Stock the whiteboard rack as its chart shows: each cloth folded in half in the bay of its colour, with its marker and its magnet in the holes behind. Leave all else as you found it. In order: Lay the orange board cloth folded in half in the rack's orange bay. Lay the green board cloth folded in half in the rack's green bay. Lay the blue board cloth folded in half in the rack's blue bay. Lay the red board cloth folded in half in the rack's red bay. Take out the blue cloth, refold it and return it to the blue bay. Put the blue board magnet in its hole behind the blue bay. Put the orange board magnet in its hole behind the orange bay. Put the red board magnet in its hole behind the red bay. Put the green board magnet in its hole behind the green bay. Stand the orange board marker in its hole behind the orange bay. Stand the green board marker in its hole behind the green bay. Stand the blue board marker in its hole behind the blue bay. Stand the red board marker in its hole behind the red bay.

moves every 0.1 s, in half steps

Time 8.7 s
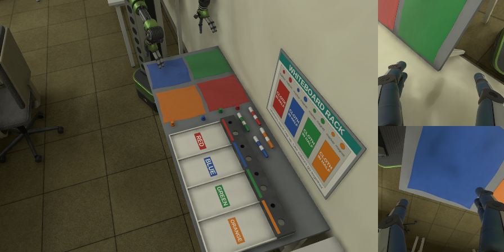C552 R430785605500600500566500425126t500425646i512574647m488574647e405698663 L517784677521588457440547565126t500575645i512426647m488426647e474704763

R500498503 L500498503
B500498501
B499494502
B498488504
B498482507
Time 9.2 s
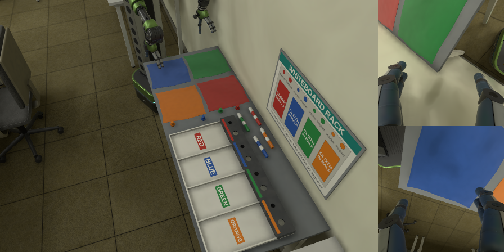C552 R429784603499600500567501426126t500425646i512574647m488574647e403698662 L516784677521588457439546564126t500575645i512426647m488426647e472704762

B497476510
B496470511
B495465513
B495460516
L497500500 B495455518
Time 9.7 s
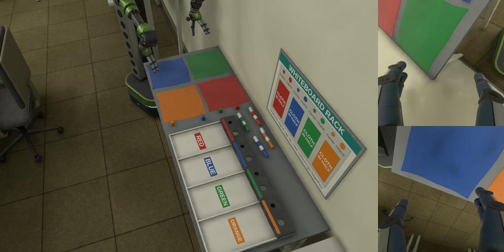C552 R422785595500600500570501429126t500425646i512574647m488574647e393698652 L505784672523588458436547562126t500575645i512426647m488426647e457704755

B494451519
B493447520
B493443522
B493440523
R497500500 B493438524
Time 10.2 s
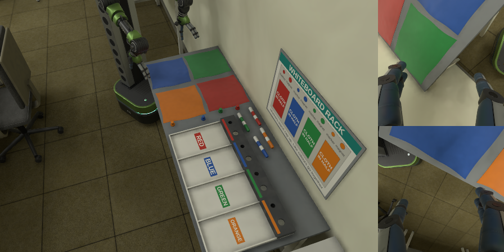C552 R408785576500600500576501435126t500425646i512574647m488574647e376698633 L484784660527588460431547556126t500575645i512426647m488426647e432704740

B493436525
B493434526
B492432526
B492432526
B492432526
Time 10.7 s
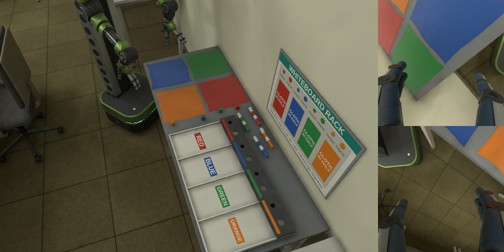C552 R395785554500600500582501443126t500425646i512574647m488574647e358698607 L462784645531588463426547549126t500575645i512426647m488426647e403704720

L498498501 B492433526
B492434526
B493436525
B493438524
B493440523
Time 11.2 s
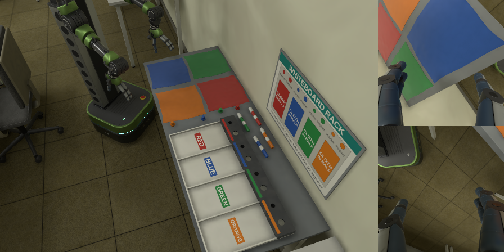C552 R385785532500600500587501451126t500425646i512574647m488574647e343697581 L443784629534588466422547541126t500575645i512426647m488426647e377704698

B493443522
B494447520
B494452518
B495456517
B495461516
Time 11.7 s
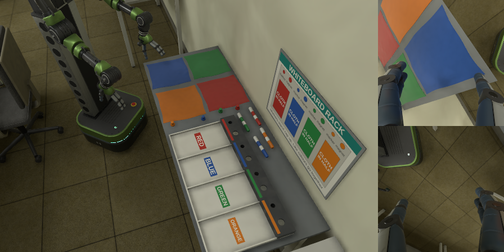C552 R378785514500600500591501458126t500425646i512574647m488574647e333698560 L429784615537588469419547536126t500575645i512426647m488426647e357704678

B496466514
B496471511
B497476509
B497483507
B498489504
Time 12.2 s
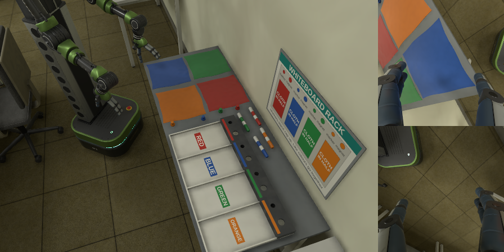C552 R376785505500600501592501461126t500425646i512574647m488574647e328698548 L423784608538588470418547533126t500575645i512426647m488426647e348704668

B499494502
B502496501
B507493503
B513487505
B518480508
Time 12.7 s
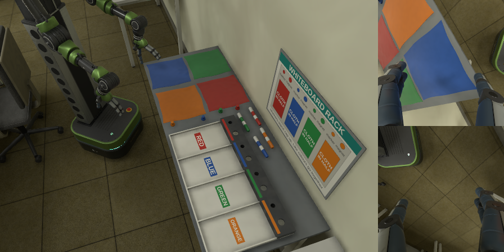C552 R379784502500600500593500462126t500425646i512574647m488574647e330697543 L425784605538587470417547531126t500575645i512426647m488426647e348704663

B523474510
B529468513
B533463515
B537459517
B540456518
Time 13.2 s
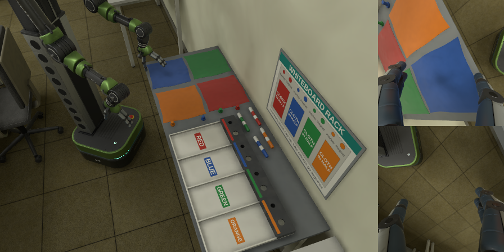C552 R395785481500600500595500467126t500425646i512574647m488574647e342697522 L435784586540588472416547527126t500575645i512426647m488426647e354704642

B544453519
B546450520
B547449521
B547448521
B547449520
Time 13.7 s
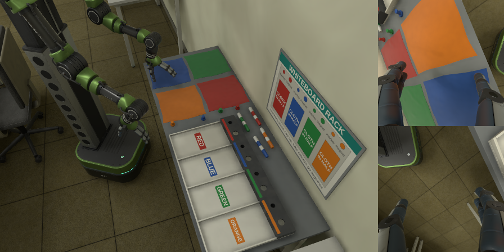C552 R419785453499600500597501475126t500425646i512574647m488574647e363697491 L451784561542588476414547520126t500575645i512426647m488426647e366704612

B545450520
B544452520
B541455519
B538458517
B534462515
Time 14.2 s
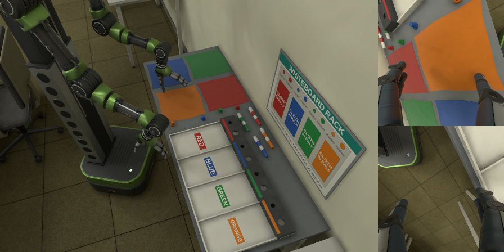C552 R442785430499600500598501482126t500425646i512574647m488574647e384698463 L467784540543588479413546514126t500575645i512426647m488426647e379704584

B530467513
B525472511
B520478509
B514484506
B508491503
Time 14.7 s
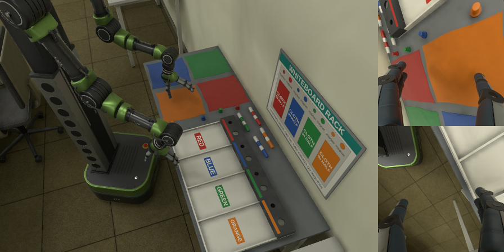C552 R454785419499600500599501485126t500425646i512574647m488574647e397698449 L475784530544588480412546511126t500575645i512426647m488426647e386704569

hold
hold
hold
hold
hold
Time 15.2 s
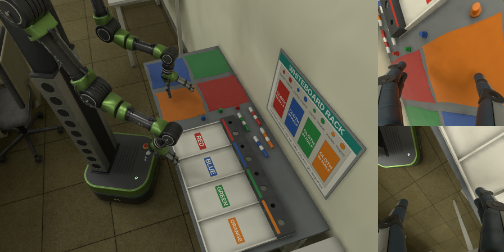C552 R455784420500600500599500485126t500425646i512574647m488574647e398698448 L475784531544588480412547511126t500575645i512426647m488426647e387704568

R500500503t500501500i500499500m500499500 L502500499500498500500t500498500i500502500m500502500
R497500510500504497500t500510500i500490500m500490500 L500498500498494501500t500490500i500510500m500510500
R496498522501506494500t500512500i500488500m500488500 L500496503498490504500t500488500i500512500m500512500
R495496534500510490500t500511499i500489499m500489499 L502494506498484504500t500489500i500511500m500511500
R496494545501514487500t500510499i500490499m500490499 L505494506496478505500t500489500i500511500m500511500
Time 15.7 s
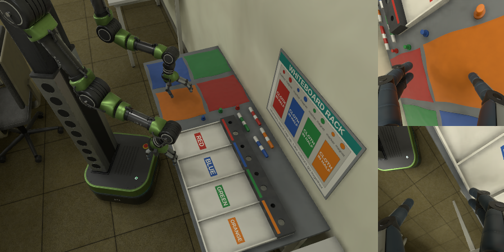C552 R455785423503600500598497481105t500438646i512560647m488560647e395699449 L476784531544588482411545505106t500562646i512439647m488439647e388704568

R494496556499516486500t500511500i500489500m500489500 L508494507495472506500t500489500i500511500m500511500
R497498567500520483500t500512500i500488500m500488500 L508494507494466509500t500489500i500511500m500511500
R495500575500522483500t500512500i500488500m500488500 L509494506494464509500t500489500i500511500m500511500
R494498581501524482500t500512500i500488500m500488500 L510494507493460510500t500489500i500511500m500511500
R492494585503524483500t500512500i500488500m500488500 L511492509493458510500t500489500i500511500m500511500
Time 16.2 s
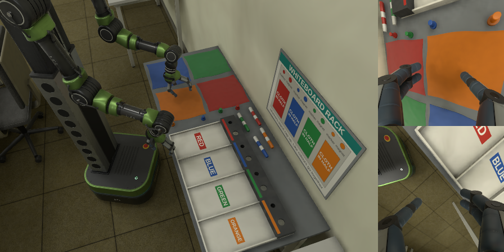C552 R454784437514599499593486467070t500456645i512543647m488543647e384702455 L478783532542590489410539480073t500545646i512456647m488456647e390704568

R494492586502526486500t500512500i500488500m500488500 L513492508493456510500t500489500i500511500m500511500
R498492588503526490500t500512500i500488500m500488500 L512490506493456510500t500488500i500512500m500512500
R498494588502526493500t500504500i500497500m500497500 L512492506493456510500t500497500i500502500m500502500
R498494588504526495500t500513497i500490498m500490498 L513492508493458510500t500488497i500510498m500510498
R498494588503526498500t500502500i500498500m500498500 L515492507493458510500t500498499i500502499m500502499
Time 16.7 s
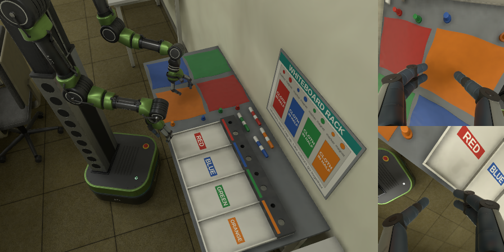C552 R454783455520598496584481450041t500471644i512530646m488530646e375704460 L481781534537593497418531451046t500531645i512468646m488468646e393704567

R499492590504526499500t500512497i500490498m500490498 L515490507491456511500t500488497i500510498m500510498
R499492590504526499500t500498501i500500501m500500501 L513490508491456511500t500500501i500501501m500501501
R499492590504526499500i500501501m500501501 L511490509493456510500t500493499i500505500m500505500
R496494590506526501500 L511492509493456510500t500504502i500498501m500498501
R493492589506526501500t500497501 L513492508493456510500
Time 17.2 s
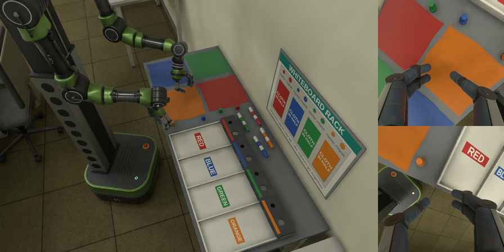C552 R454782474519598494573482434040t500471645i512529647m488529647e372704461 L484780536529596502436521426038t500527645i512472646m488472646e396703567

R495492588506526501500 L513492508493458510500
R498492588504526502500 L514492509493458510500t500502500
R498492588504526502500 L513490508493456510500
R498492588505526504500 L513490508493456510500
R498490588505524504500 L512490506493456510500
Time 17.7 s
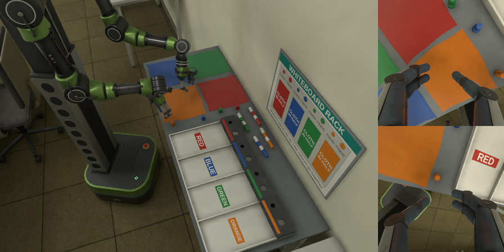C552 R453780492516599493560485421042t500470646i512529647m488529647e373704463 L487778538520598505461513409042t500530645i512471646m488471646e399703567

R498488588506524505500 L513492508493456510500
R496488590506526505500 L513492508491456511500
R495490588508526507500 L513492508493458510500
R495490585508526507500 L513492508493458510500
R497488584508524507500 L511492509493458510500
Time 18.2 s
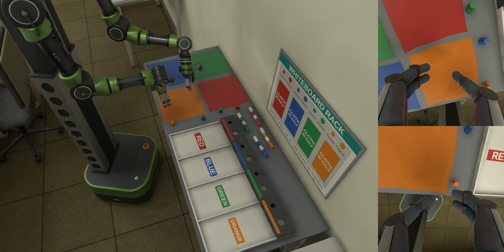C552 R453778511510599494545491411042t500470646i512529647m488529647e376704466 L489777540511599504490505401042t500530645i512471646m488471646e401702567

R498488578509524509500 L510490507493460510500
R499490573507522510500 L510490507494462509500
R498490566507520510500 L509492506496466508500
R498490558506518508500 L509492506495470506500
R498492548506514508500 L508494504495476506500
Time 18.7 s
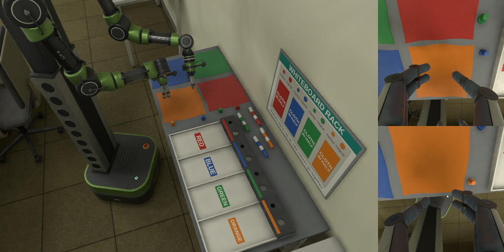C552 R453776525503600498531497405042t500470646i512529647m488529647e382703470 L491776542503600502516501401042t500530645i512471646m488471646e403702568

R498492538505512506500 L505494504496480505500
R498494528504510505500 L503496500498486504500
R499496518504506502500 L500498500500490503500
L500498500500494500500
hold
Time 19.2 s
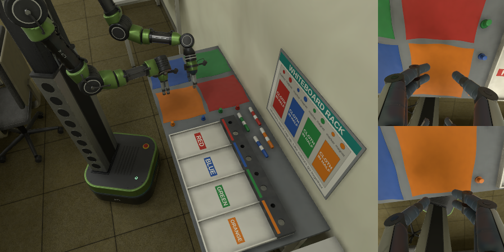C552 R453776530500600500526500403042t500470646i512529647m488529647e384702472 L492775542501600501524500403042t500530645i512471646m488471646e403702568

R498498501 L497498500
hold
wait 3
R496498498 L496498498
hold
hold
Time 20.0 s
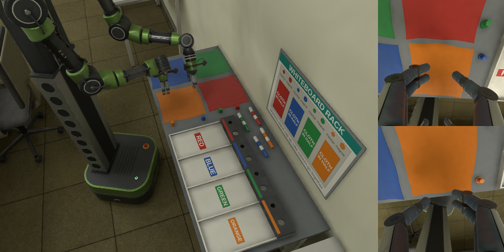C552 R453776531500600500526500403042t500470646i512529647m488529647e384702472 L492775542501600501524500403042t500530645i512471646m488471646e403702568

hold
R497498500
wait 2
R497502500 L497502500
R497514500e503514500 L497512500e503514500
R497532500e503532500 L497530500e503532500
R499550498e504546502 L497548500e504546499
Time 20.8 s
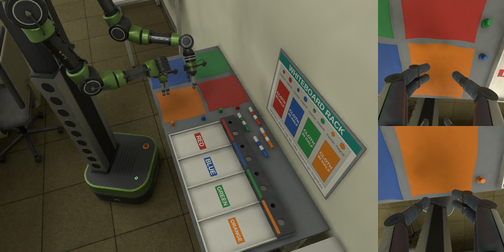C552 R452778531500600500526500403042t500470646i512529647m488529647e384704472 L492777542501600501524500403042t500530645i512471646m488471646e403704568

R499560498e504552502 L500560500e507552500
R499560498e504552502 L500560500e507552500
R497556500e504552502 L499556498e504552499
R497552500e503552500 L497554500e503552500
R497552500e503552500 L496552498e503552500
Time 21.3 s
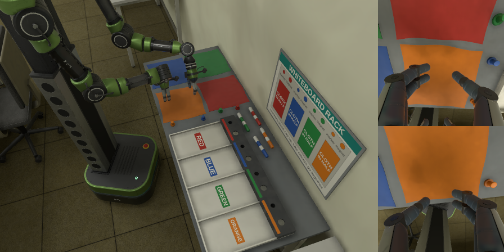C552 R452789531500600500526500403042t500470646i512529647m488529647e384715472 L492789542501600501524500403042t500530645i512471646m488471646e403715568

R497550500e503552500 L497550500e503552500
R499550498e503552500 L497548500e503552500
R499544498e503552500 L497542500e500552500
R499530498e500546500 L497530500e500546500
hold
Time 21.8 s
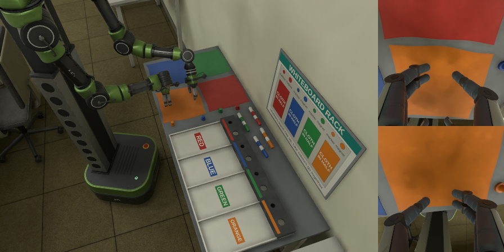C552 R452799530500600500526500403042t500470646i512529647m488529647e384725472 L492799542501600501524500403042t500530645i512471646m488471646e403725568

hold
hold
hold
R499506498 L499506498
R500512500 L499510498
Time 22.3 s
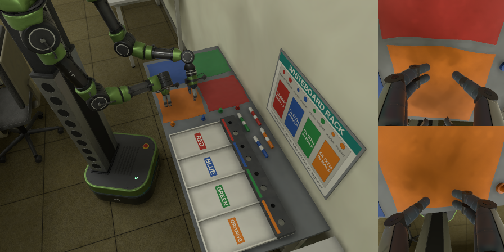C552 R452801530500600500526500403042t500470646i512529647m488529647e383727472 L492801542501600501524500403042t500530645i512471646m488471646e403727568

R499520498 L499518498
R499524498 L497524500
R497526500 L497526500
R497526500 L497526500
R497522500 L497522500
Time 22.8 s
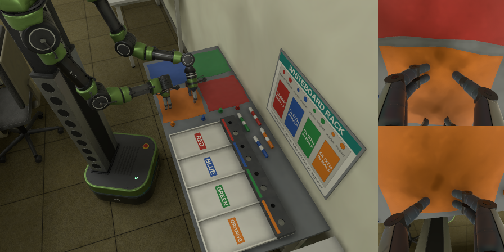C552 R452806530500600500526500403042t500470646i512529647m488529647e385727472 L492805542501600501524500403042t500530645i512471646m488471646e404727568

R498518501 L497520500
R498514501 L499514498
R498510501 L500508500
L500504500
hold
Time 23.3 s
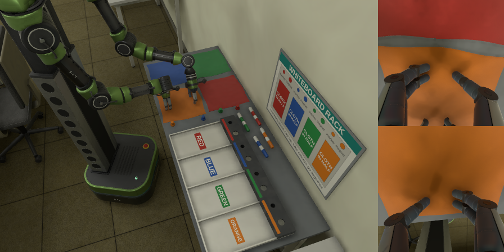C552 R452808531500600500526500403042t500470645i512529647m488530647e385726473 L492808542501600501524500403043t500530645i512471646m488471646e405726568

hold
Rt500504500i500495500m500496500 Lt500497500i500504500m500504500
Rt500505500m500495500 Lt500496500i500505500
Lm500505500
Rt500505500i500495500m500495500 Lt500495500i500505500m500505500
R497506500501500502500t500505500i500495500m500495500 Li500502500m500505500
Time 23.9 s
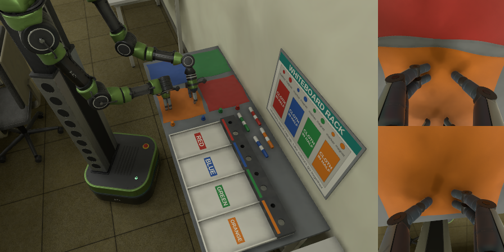C552 R452808530500600500526500403036t500475645i512528647m488528647e386726473 L492807542501600501525501403039t500528645i512471647m488473647e405726568

Rt500505500i500495500 Lt500495500i500501500m500505500
Rt500505500i500498500m500501500 L498506501t500500499m500505500
Rt500505500i500499500m500501500 Lt500501500m500506500
Rt500505500 Lt500497499i500502499m500503499
Rt500505500i500499500 Lt500493499i500504499m500504499
